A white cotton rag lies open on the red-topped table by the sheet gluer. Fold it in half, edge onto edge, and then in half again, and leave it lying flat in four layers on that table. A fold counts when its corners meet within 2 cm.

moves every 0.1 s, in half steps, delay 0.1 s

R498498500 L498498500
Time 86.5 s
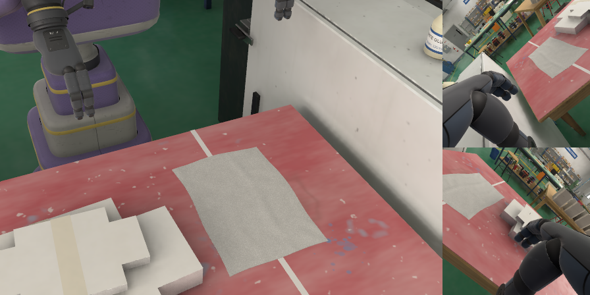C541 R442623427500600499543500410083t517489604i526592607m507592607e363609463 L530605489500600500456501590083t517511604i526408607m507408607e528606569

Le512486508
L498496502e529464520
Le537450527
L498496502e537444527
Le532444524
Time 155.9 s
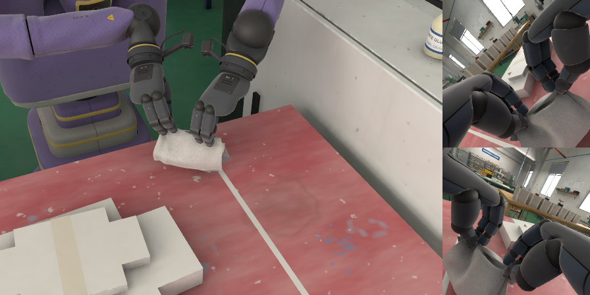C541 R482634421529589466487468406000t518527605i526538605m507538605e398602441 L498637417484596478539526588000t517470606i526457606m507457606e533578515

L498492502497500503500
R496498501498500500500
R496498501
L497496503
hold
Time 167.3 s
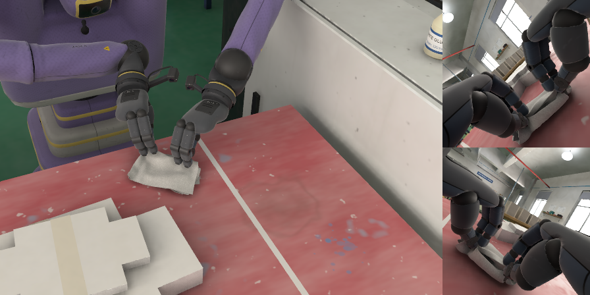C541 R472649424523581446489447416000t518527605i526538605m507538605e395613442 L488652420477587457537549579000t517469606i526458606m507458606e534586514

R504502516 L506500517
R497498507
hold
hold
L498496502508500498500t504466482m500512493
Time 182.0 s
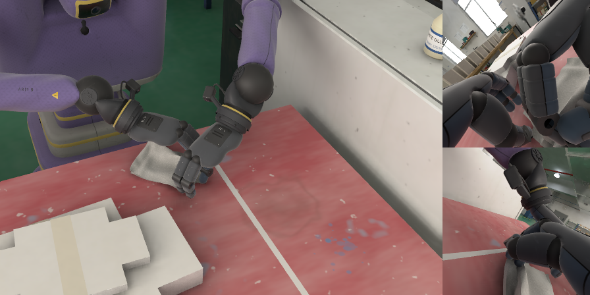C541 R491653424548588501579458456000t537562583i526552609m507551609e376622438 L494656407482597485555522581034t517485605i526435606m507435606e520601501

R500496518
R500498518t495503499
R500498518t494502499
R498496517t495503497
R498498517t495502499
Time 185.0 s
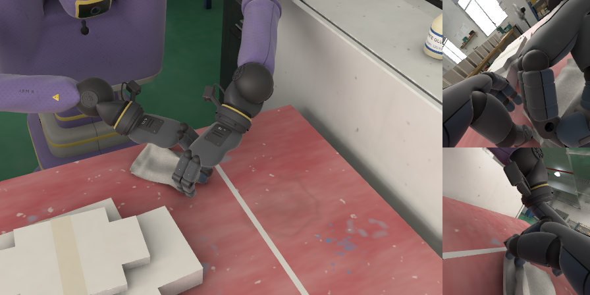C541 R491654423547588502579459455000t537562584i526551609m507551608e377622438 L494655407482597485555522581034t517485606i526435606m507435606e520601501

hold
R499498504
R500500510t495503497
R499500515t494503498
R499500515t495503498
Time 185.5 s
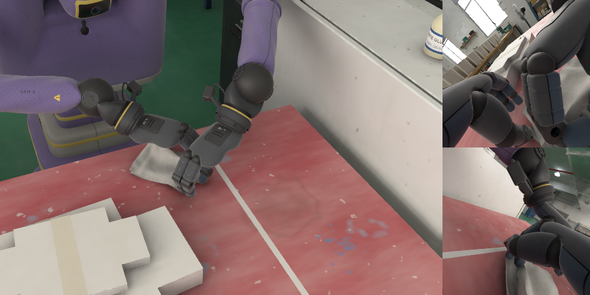C541 R491654425547588502579458455000t537562584i526551609m507551608e377623439 L494655407482597485555522581034t517485606i526435606m507435606e520601501

R499500515i500549499
R500498516t495502499i500548500m500470460
R500498516t494502499m500469454
R500500516t495502499m500469453
R499500515t495503497m500469459
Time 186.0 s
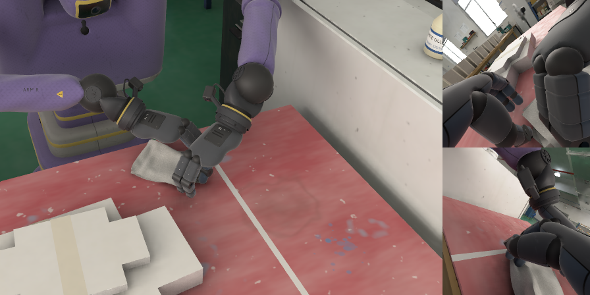C541 R491655428547588502579458455000t537562584i526551609m507551609e377625439 L494655407482597485555522581034t517485606i526435606m507435606e520601501

R499500515m500469456
Rm500469450
Rt495503498m500470445
Rt495502499m500470442
Rt495503498m500469440
Rt495503497i500548500m500469438
Rt494503498m500469436
R497500507t495503498m500469434
R498498511
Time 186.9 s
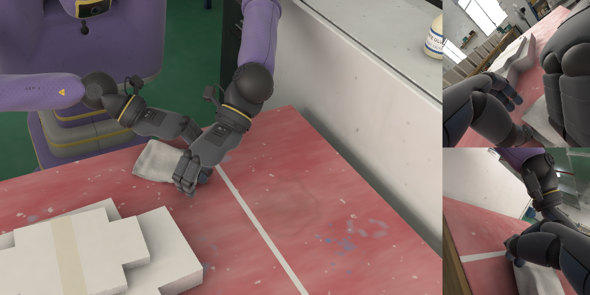C541 R491655430547588501579458455000t537562584i526550608m507550608e377626440 L494655407482597485555522581034t517485606i526435606m507435606e520601501

R501498512t495503499
R501500514t494503499
R501500514t495502499
R501498512t495503497
R500498510t495502498
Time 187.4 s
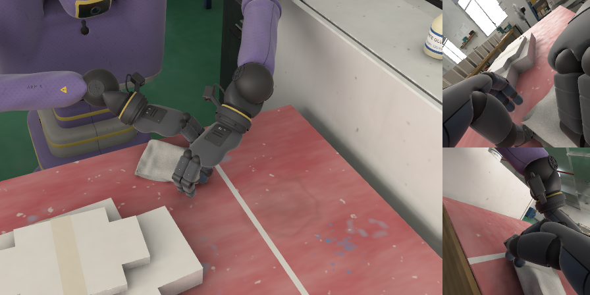C541 R491655433547588501579458455000t537562585i526550608m507550608e377628441 L494655407482597485555522581034t517485606i526435606m507435606e520601501

Rt495503497
Rt495504497
hold
R498496500498502498500
R488478492497504497500t495503498
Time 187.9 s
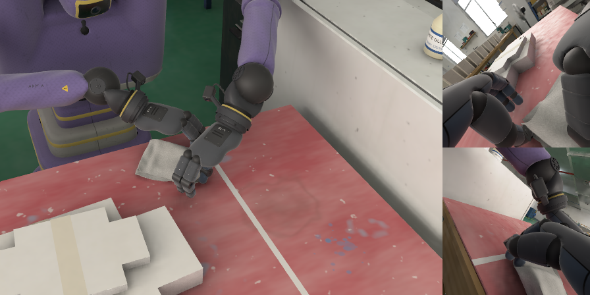C541 R492655434547588501579458455000t537562584i526550608m507550608e377628441 L494655407482597485555522581034t517485606i526435606m507435606e520601501

R476460485498504492500m500467446
R467466471499508486500t495504497m500469457
R462484459498510484500t494503499m500470460
R464496451498510484500t495503498m500470461
R474504447498510484500
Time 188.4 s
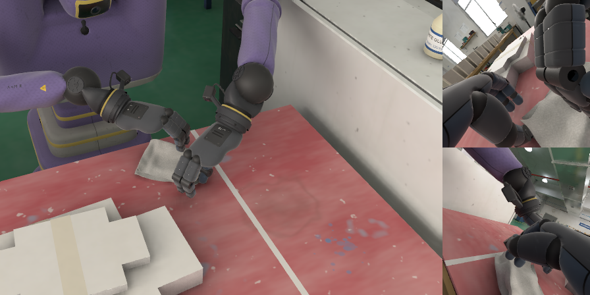C541 R484649426556583496571449451000t537562585i526551608m507551608e369630441 L494655407482597485555522581034t517485606i526435606m507435606e520601501

R490510445497508486500t496502499i500549500m500470461
R505514448498506490500t495502498
R518516461t496501499
R523514476t496502496
R516506490t497502496
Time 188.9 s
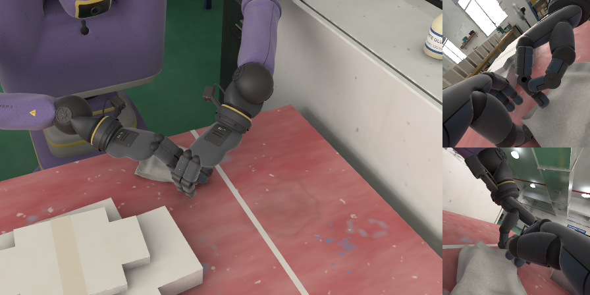C541 R485652412563577492563443448000t537562584i526551608m507550608e368634443 L494655407482597485555522581034t517485606i526435606m507435606e520601501

Rt496502497i500550500
Rt497501499
Rt497502497
Rt497501499
R498500502t497501498
R499504504t497502497
R499506506t496503498
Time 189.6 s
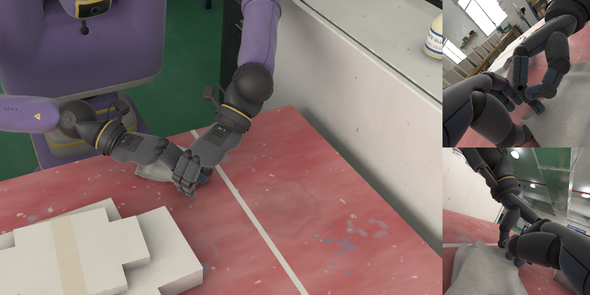C541 R486653412563577492563443448000t538560583i526550608m507550608e371634443 L494655407482597485555522581034t517485606i526435606m507435606e520601501

R501504504500500498500i500550500
R500504502
R498502502t495504498
R498500502m500470460
R498502502i500549500m500470454 L499500504
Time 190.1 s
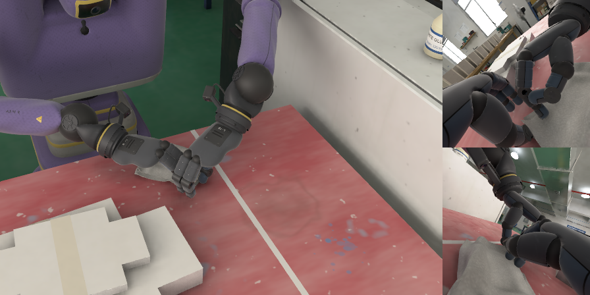C541 R487655412564577492563442448000t538561584i526550608m507550608e371635444 L494655407482597485555522581034t517485606i526435606m507435606e520601501

Rt495503497m500471448
Rt494504498m500471444
R498502502t494504497m500471442 L496500501
Rt495503498m500470440 L493500497
Ri500549500m500470437 L491500496
Rt495503499m500469435 L491500496
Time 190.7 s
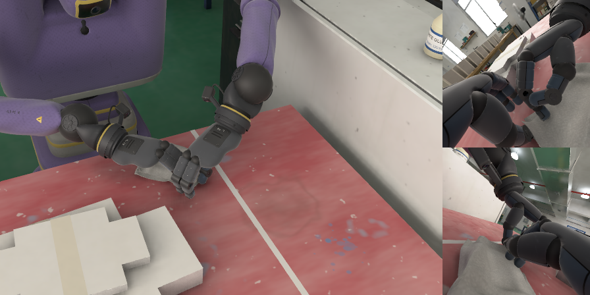C541 R487655412564576492563442448000t537562584i526550608m507550608e371635444 L494655406482597485555522581035t517485606i526435606m507435606e520601501

Rt494503499m500469434 L490500494
Rt495504498 L490500494t500499500
Rt495503499 L491500496
Rt494503498 L493500497
Rt495503497
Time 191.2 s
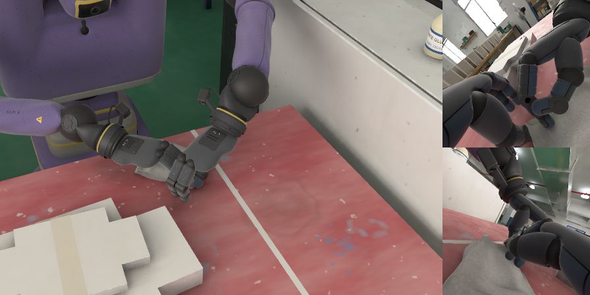C541 R487655412564576492563442448000t537562585i526550608m507550608e371635444 L492655404482597485555522581035t517485606i526435606m507435606e517601499

Rt495502499 Lt500499500
Rt494503498
Rt495504497
Rt495503497 Lt500499500
L502490502
Rt495502499 L511480502t500498500
Rt495503498 L522476507502496500500t500499500
R498504502t494503499 L530476514505492497500t500501500
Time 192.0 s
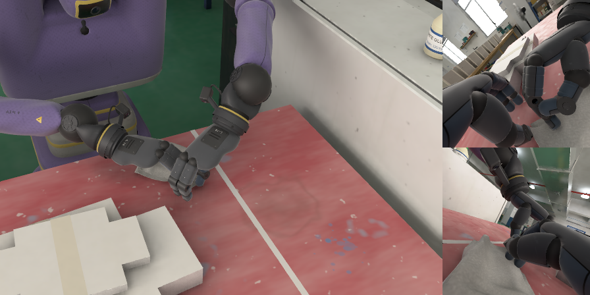C541 R487655412564576492563442448000t537561585i526550608m507550608e371636444 L494653403482597486554522581033t517484606i526435606m507435606e516601498

Rt495503498 L533480519507490494500t500501500
Rt495504497 L532486525509486494500
L532492532509484494500
Rt495503499 L526494533507488496500
Rt495503498 L515496521505494497500
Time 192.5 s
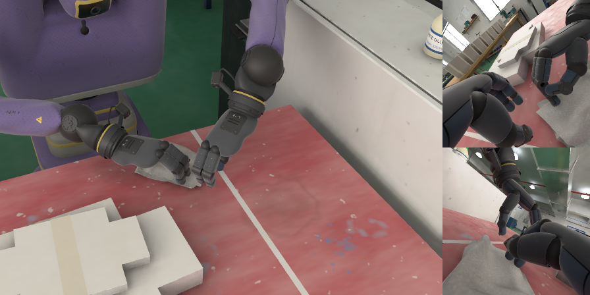C541 R487655412564576491563442449000t537562585i526550608m507550608e371636444 L503650409489599491546513588034t517485606i526435606m507435606e523594503

Rt495504496
Rt494503498 L497498503500500500500
Rt495503498
Rt495503497
R497500503
R492490502503500503500
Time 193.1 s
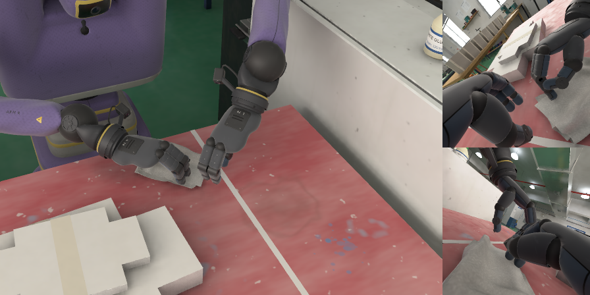C541 R487655412564576491563442449000t537562585i526550608m507550608e371636444 L504650411489599492544512589034t517485606i526435606m507435606e526592505

R486478501
R478472501t494503499m500468442
R470478503t495503498m500469456
R467486501m500472459
R467492501t495503499m500473460
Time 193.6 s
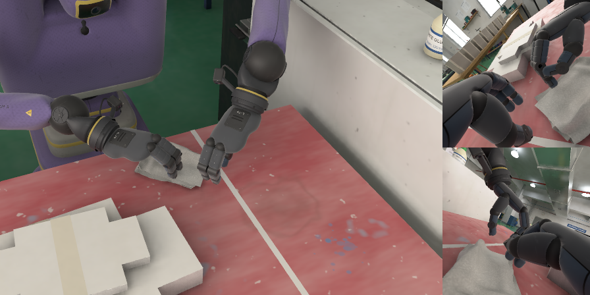C541 R482651412563577492564443448000t537562585i526550608m507550608e366633442 L504650411489599492544512589034t517485606i526435606m507435606e526592505

R480494502t495502499m500470461
R493496504t496503496i500549500m500470461
Rt496502497
Rt496501498
R500498502t497501499 L496498501
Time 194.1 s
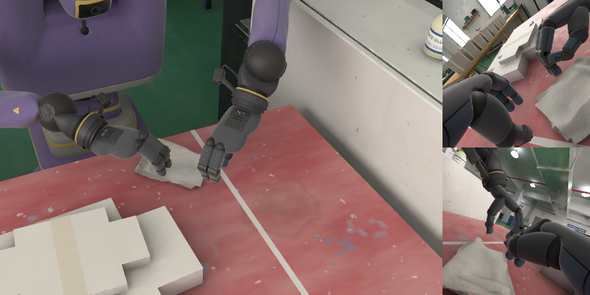C541 R478650412563577492564443448000t537562584i526551608m507551608e362633441 L504650411489599492544512589034t517485606i526435606m507435606e526592505

R508500500503496497500t497501497 L484498493497504503500e484510485
R518502500506492492500t496501498i500550500 L472500484495510503500e472518478
R522504499508492492500t497502497 L467504481493512504500
R522506499508494492500t496502498 L464508486493512506500
R523508501t497502497 L465512491491512506500
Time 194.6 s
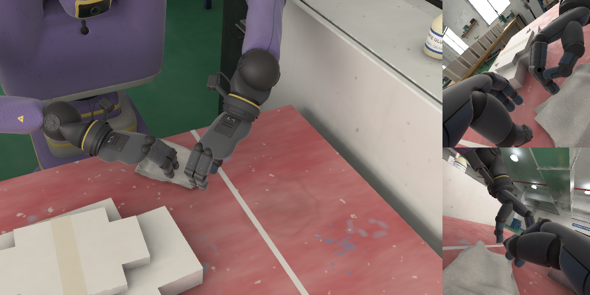C541 R482651412567575500564443448000t538561583i526550608m507550608e365631440 L498651407486598489550517585034t517485606i526435606m507435606e522595502

R521512501 L468514493491512504500
R513508503 L479510499
Rt496501498 L492502502498502500500
Rt497501498
L499496504
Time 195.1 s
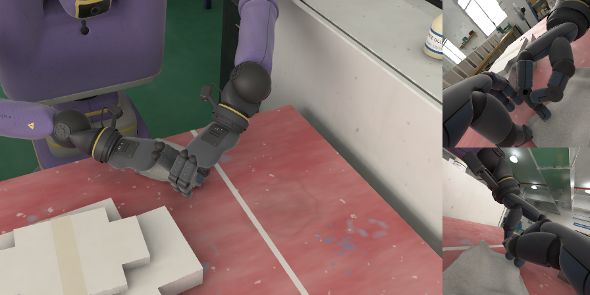C541 R486654412568574501563443448000t538560583i526550608m507550608e369631441 L493654405482597485555522581034t517485606i526435606m507435606e519601500

Rm500471458
Rt497502498m500473460
R498500500t497503497m500471461 L499500504
R498502498t497502498m500471458 L497504505
R498504498t497502498m500473460 L497504505
R498506500m500471461 L497502503
R498504502t496503499m500471458
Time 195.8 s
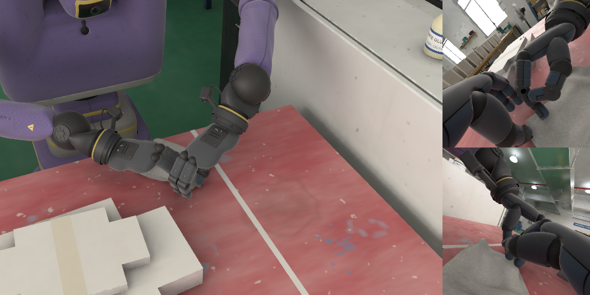C541 R486655411568574501563443448000t538560583i526550608m507550608e369631441 L493655405482597485555522581034t517485606i526435606m507435606e519601500

R498502502t496502500i500550500m500473457
R498504502t495504498m500471451 L499500504
Rm500473442
Ri500549500m500472444
Rt495503498m500470441 L498500502
Rt495504498m500472438 L496500501
R498502502i500549500m500470438 L492500500
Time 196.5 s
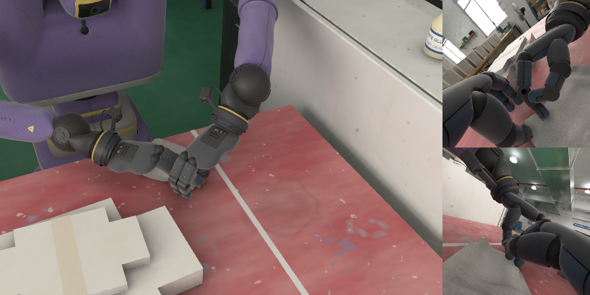C541 R486655411568573501563442448000t537561583i526550608m507550608e369632442 L493655405482597486555522581034t517484606i526435606m507435606e518601500

Rt495503500m500469434 L489500498
Rt494503499m500471434 L489500496
Rt495503498m500470436 L489500498
Rt495504496m500469434 L492500500
Rt495504497m500471434 L494500499
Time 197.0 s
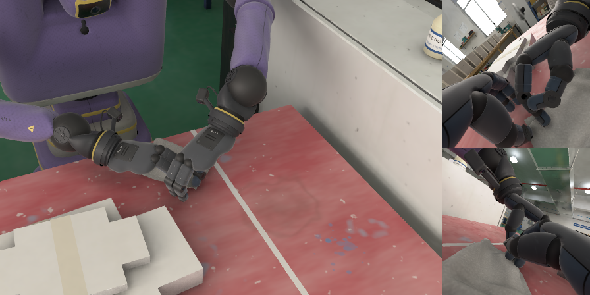C541 R485655411568573501563442448000t537562584i526550608m507550608e369632442 L491655404482597486555522581034t517485606i526435606m507435606e517602499

Rt495503498m500470436
Rm500469434
Rt495503497m500471434
Rt495503498m500470436 L497496503
R498500502t495502499m500469434 L499484504
R498496502t494503499m500471434 L507472503
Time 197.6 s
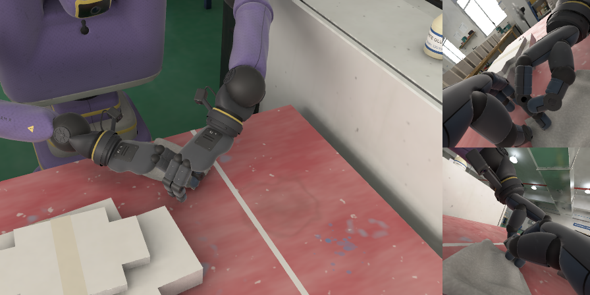C541 R486655411568573501563442448000t537562584i526550608m507550608e369632441 L490655404482597486555522581034t517485606i526435606m507435606e516602499

R495486503501502504500t495502499m500470436 L522468505500496500500
R488474503500504508500t495503497m500469434 L535472511504492499500
R477466499499508515500t495503499m500470446 L541478517507490496500
R464466496500512518500t495503497m500471456 L540484524509486494500
R456472494500514518500m500470460 L540490524509484494500
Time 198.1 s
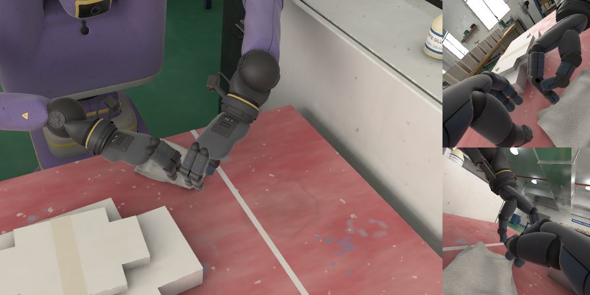C541 R482650410561579498565448445000t537562585i526550608m507550608e367629440 L499649406485598489550518585034t517485606i526435606m507435606e520597501

R457476491497512515500t495502499i500549500m500471458 L535494521507488494500
R472484494498506509500t496502497m500472462 L520496514505494497500e502488502
Rt496501499i500550500m500470461
Rm500470461
Rt497502497
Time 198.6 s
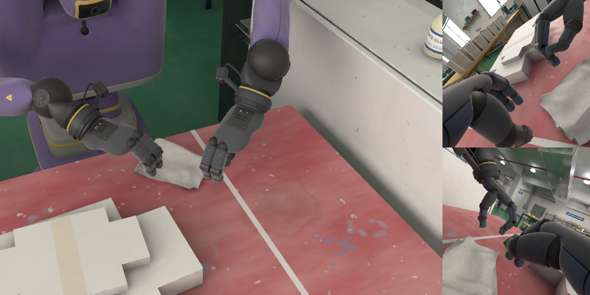C541 R474647409554584493565453440000t537561584i526550608m507550608e361626437 L505649409489599493544512589034t517485606i526435606m507435606e524592504

R500498502t497502498 L499496506500500498500
R502498500497500503500t496501498 L510498526501500494500
R506498499493502506500t497502497 L523498548504500491500
R510500498491504506500t496502497 L524498560506500488500
R513502495491504506500t497501498m500472460 L514500562507500486500
R519506492490506508500t497502497m500470458 L502502563510502488500
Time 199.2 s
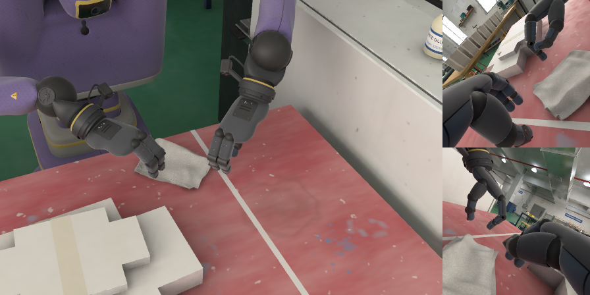C541 R476647408551585489566453441000t538561583i526550608m507550608e363626437 L509649418495600495545507589034t517485606i526435606m507435606e531588511

R524508488486506511500t497502498i500551500m500471461 L491504561512502491500e514468524
R532512489485508514500t497502497m500471459 L483512559512502491500e505468513
R535514490483508514500t497502498m500471458 L475516553513502493500
R530518495484506512500t497501499m500472462 L469518536511500495500
R522516497488506509500m500471459 L465518518507500496500
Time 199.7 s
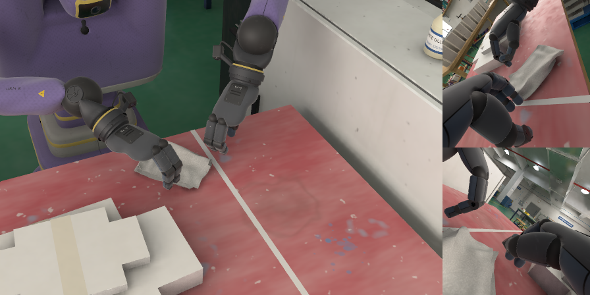C541 R483651404540588475568453443000t538561583i526550608m507550608e375625439 L506652434504600505547494588034t517485606i526435606m507435606e535578518

R510510500493504506500t497502498m500471458 L473510508
Rm500472462
Rt497502497m500471459
Rt498501498m500471458
Rt497501498m500472462
R498502502m500471459 L498502502
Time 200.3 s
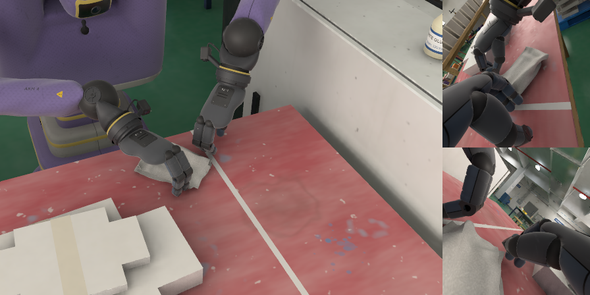C541 R486653403535588469568453444000t538560582i526550608m507550608e380626441 L502654436506599508547490588034t517485606i526435606m507435606e533577516

R498506502m500471458 L498506502
R498508502t497502498m500472462 L498506502
R498508500t496503499m500471459 L498504502
R498504500t497503499i500550500m500471458 L498502500
R498502502t496503499i500552499m500472462 L498502500
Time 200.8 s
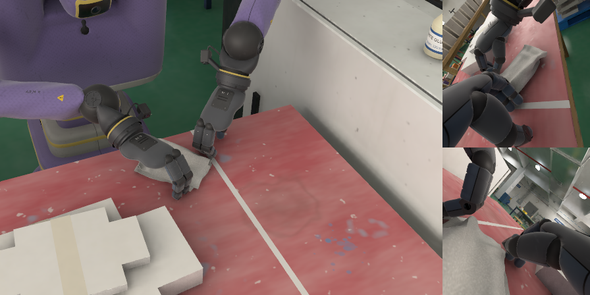C541 R486655403535588469568453444000t538560583i526550608m507550608e380627441 L502656436506599508547490588034t517485606i526435606m507435606e533578516

Rt496503498i500557497m500471459
Rt495503498i500561494m500470458 L498500502
Ri500566490 L496500501
R498500502t495503498i500570487 L495500497
Rt495503499i500573483 L494500493i500498501
R498498502t494503500i500574480 L494498493
